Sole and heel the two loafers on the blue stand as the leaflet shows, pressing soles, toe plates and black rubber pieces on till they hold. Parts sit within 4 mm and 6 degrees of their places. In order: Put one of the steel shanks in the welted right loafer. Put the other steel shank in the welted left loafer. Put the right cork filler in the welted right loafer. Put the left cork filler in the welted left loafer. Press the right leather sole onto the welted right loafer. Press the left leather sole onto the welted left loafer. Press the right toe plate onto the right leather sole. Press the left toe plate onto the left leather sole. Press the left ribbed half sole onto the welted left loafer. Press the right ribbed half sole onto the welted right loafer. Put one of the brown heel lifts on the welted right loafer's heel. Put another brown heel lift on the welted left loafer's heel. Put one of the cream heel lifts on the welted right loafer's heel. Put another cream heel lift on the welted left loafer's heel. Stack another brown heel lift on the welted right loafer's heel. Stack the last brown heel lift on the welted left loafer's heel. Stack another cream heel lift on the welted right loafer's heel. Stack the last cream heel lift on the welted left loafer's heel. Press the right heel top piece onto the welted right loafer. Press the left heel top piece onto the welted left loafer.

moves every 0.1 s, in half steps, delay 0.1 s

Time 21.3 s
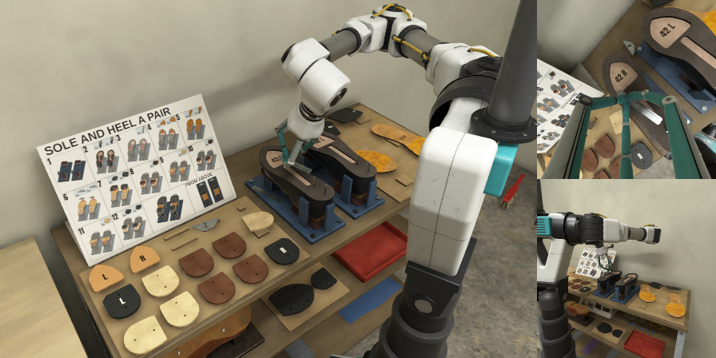C539 R516668478476588541570545444002t500499698i509505699m490504699e580601523

R514530499500532520500e504508502
R512526499500518510500t500502499i493496498m507497498e508512504
Rt500501499i495497498m505498498e507508502
R503502498
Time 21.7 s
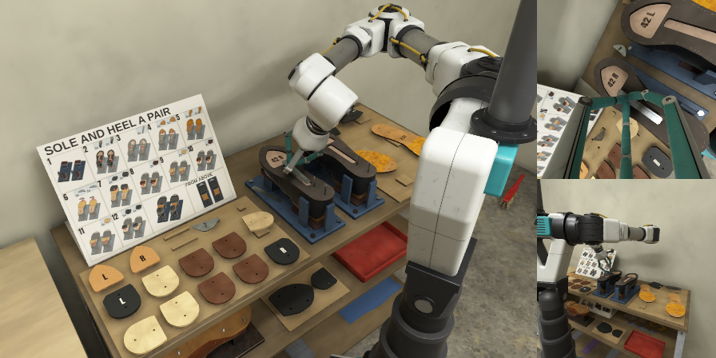C539 R518673478475585546552552432002t500499698i509504699m490504699e578601523

R502498496
hold
hold
hold
hold
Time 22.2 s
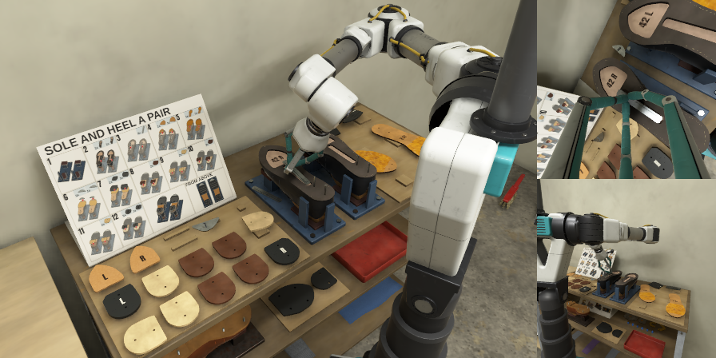C539 R519673478475585546552552432002t500498698i509504699m490504698e578601523

hold
R502498499
hold
hold
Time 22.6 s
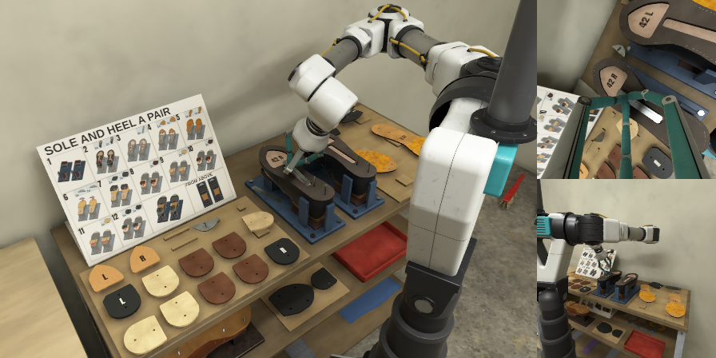C539 R519673479475585546552552432002t500498698i509504699m490504698e579601523

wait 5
R500498497498500501500
R502500499494504502500
R503504500491504502500
R502506499
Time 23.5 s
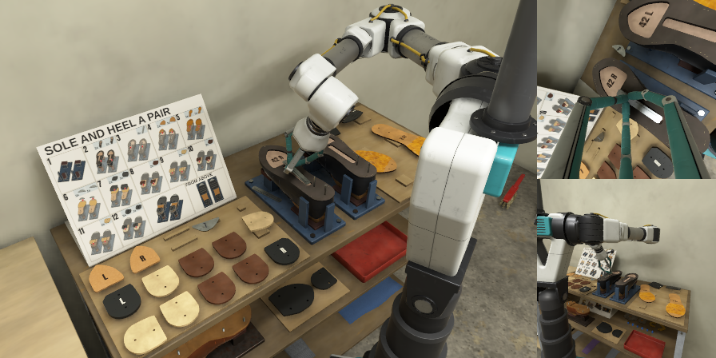C539 R519673479475586544551551431002t500498698i509504699m490504698e581601523

R502508496
R502508496
R502506496
R504502495
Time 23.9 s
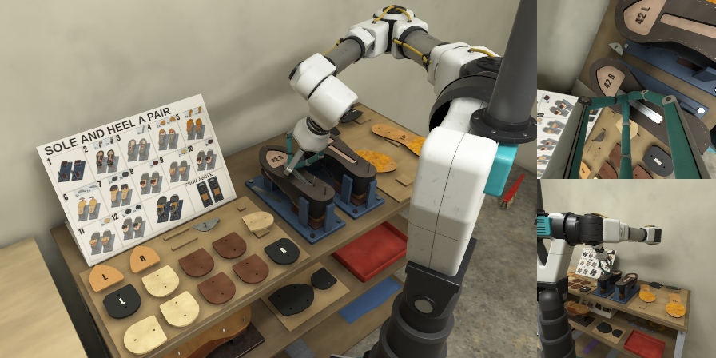C539 R519675479475587543551549429002t500498698i509504699m490504698e582602523

R504498492t500501500i496499498m503500499
Rt500500501i497499499
hold
hold
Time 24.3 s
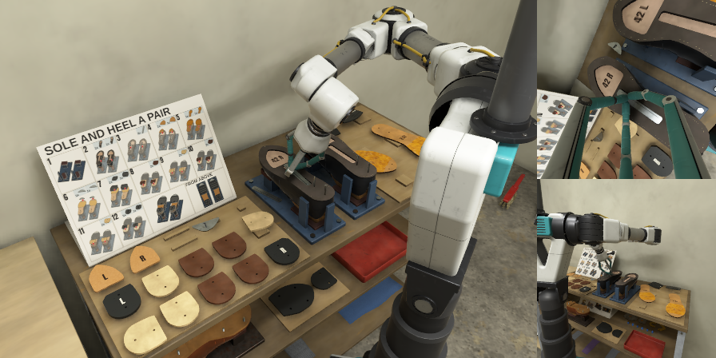C539 R519675478475587543550549429003t500498698i509504699m490504698e581602523

Rt500501499i495498498m504499499
Rt500502499i494498498m505498499
Rm505498498
Rt500498500i497500499m503500499
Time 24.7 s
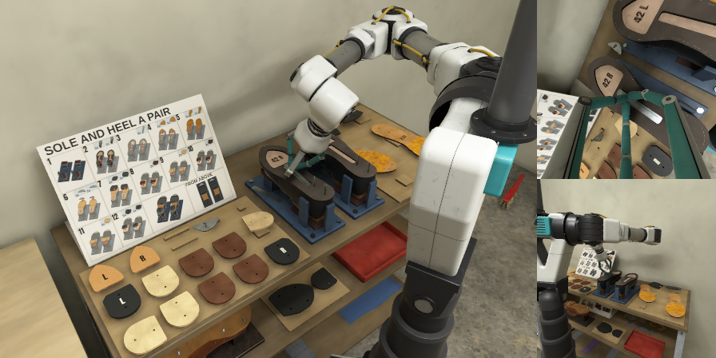C539 R519675478475587543551549429002t500498698i509504699m490504699e581602523

Rt500491501i502503500m498502500
Rt500487501i505504501m496504501
Rt500489501i505505501m495504501
Ri505503501m495504502
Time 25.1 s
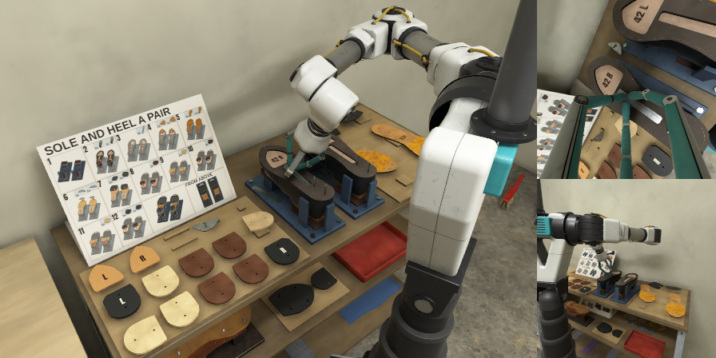C539 R519675478475587542551549429010t500489699i510506699m490505698e581602523

R502498496i504503501m495504501
R502496496m495504501
R502492493i503503501m495505502
R504484489
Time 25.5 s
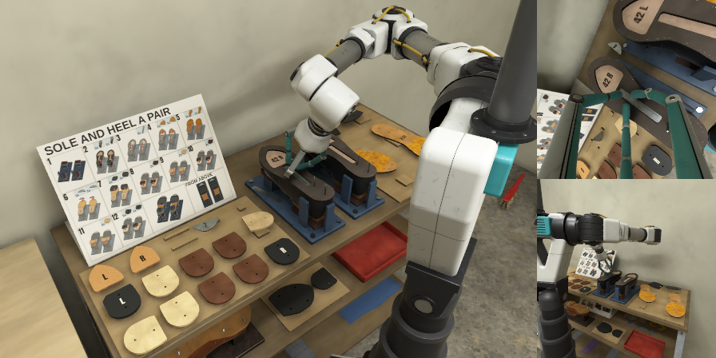C539 R520674478475587542551549429020t500484699i515508699m486507699e581602523

R506480488i500501500
R504482489i499499500m501500500
R504488492m502498499
Ri499499500
